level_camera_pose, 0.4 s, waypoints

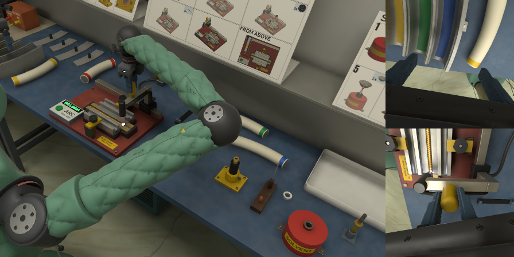R -168 788 1061, 0 100 0, 33 0 94, 28. L -787 825 1376, 0 100 0, 80 0 -61, 110. Camera 992, 6 68 73, 100 -8 0
R458697515500600500533500594028 L303706594500600500580500439110

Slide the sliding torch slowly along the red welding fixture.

R459697515500600500533500594022
